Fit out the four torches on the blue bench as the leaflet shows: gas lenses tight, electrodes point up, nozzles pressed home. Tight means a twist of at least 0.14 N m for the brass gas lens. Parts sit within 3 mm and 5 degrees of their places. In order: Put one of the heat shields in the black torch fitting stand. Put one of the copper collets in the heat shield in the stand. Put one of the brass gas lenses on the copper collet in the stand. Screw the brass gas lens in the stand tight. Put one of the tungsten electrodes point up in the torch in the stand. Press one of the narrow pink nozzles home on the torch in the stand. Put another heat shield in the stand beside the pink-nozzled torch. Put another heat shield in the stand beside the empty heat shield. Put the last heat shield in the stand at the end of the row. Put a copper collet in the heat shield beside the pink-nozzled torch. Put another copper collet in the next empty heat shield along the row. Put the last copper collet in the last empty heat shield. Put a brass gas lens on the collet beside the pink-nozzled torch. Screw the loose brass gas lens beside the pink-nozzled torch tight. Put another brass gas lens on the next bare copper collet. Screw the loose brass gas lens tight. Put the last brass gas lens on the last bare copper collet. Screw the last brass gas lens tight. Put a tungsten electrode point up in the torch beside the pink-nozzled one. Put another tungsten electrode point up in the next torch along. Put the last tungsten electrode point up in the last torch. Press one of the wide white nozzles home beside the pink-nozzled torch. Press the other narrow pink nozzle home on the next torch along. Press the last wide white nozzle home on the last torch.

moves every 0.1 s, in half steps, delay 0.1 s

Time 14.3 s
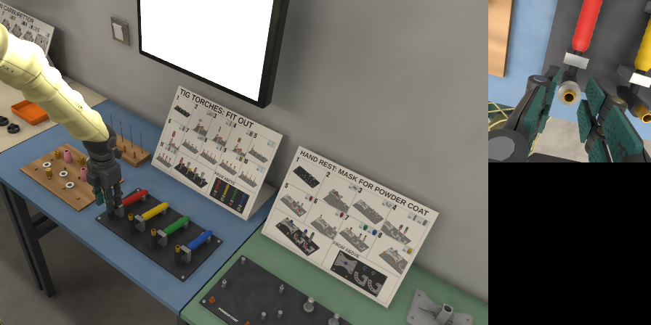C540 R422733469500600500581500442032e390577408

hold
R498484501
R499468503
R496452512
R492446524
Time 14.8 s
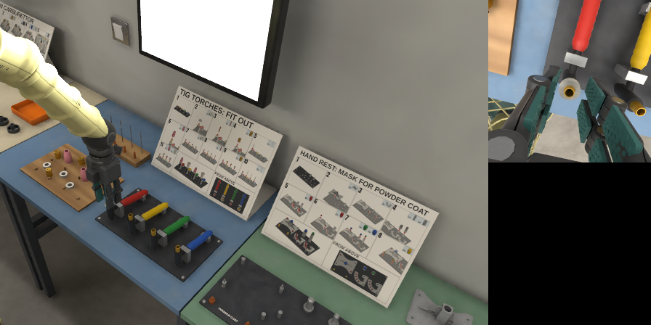C540 R422729470500600500581500442032e388576405

R488456552
R483472577
R481488589
R481492591
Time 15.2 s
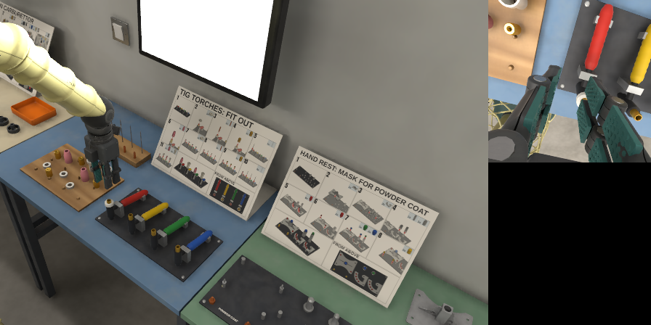C540 R419720483500600500581500442032e384575407

R483494588
R483494588
R483498590
R488500590
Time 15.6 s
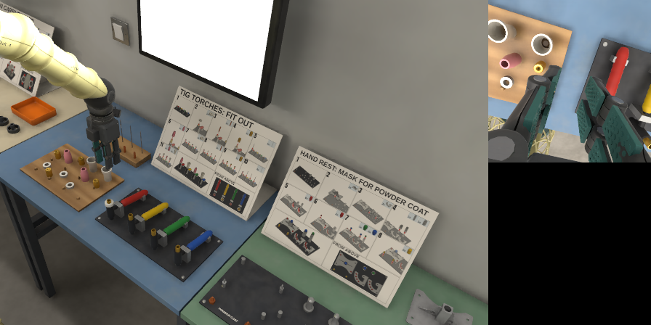C540 R415719502500600500581500442032e381578420

R496504589
R507508590
R516514582
R525518570
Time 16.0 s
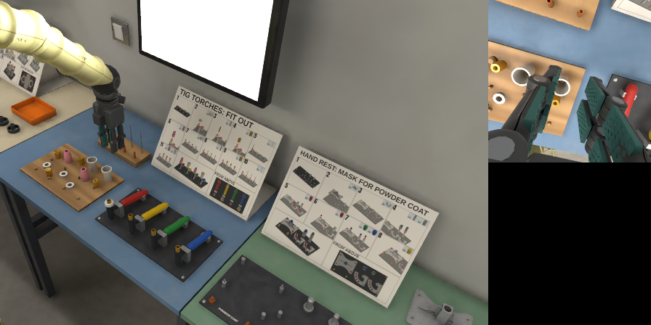C540 R415720522500600499581500442032e381585434

R525518555
R523516543
R517512534
R511508524
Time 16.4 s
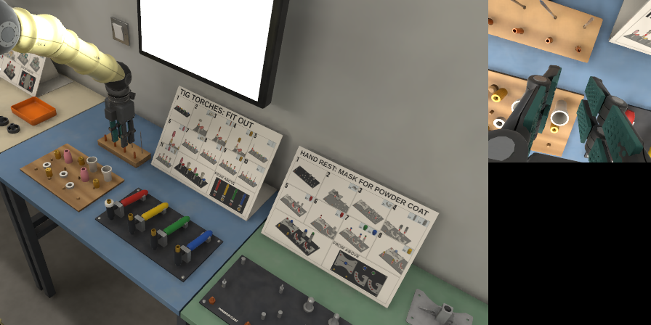C540 R420724534500600499581500442032e385593444

R504502511
R501500502
hold
hold
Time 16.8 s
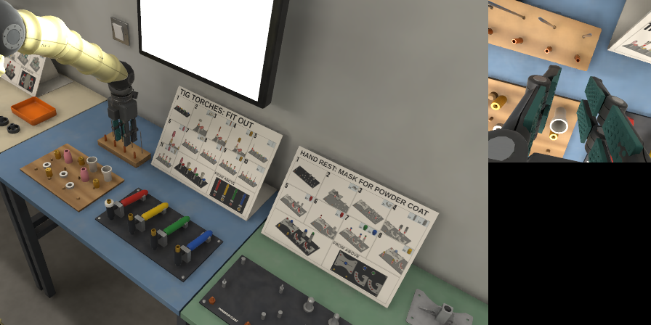C540 R421725536500600500581500442032e386595446

R503510501
R506522504500500500497
R510536505
R510546505500500500497
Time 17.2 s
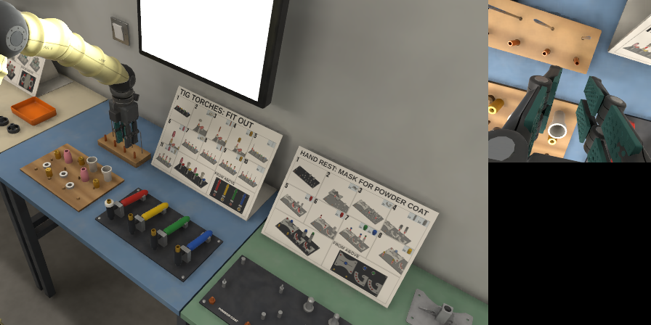C540 R422728537500600500581500442029e387596447

R508552505
R508550505
R505546502
R502538499500500500497
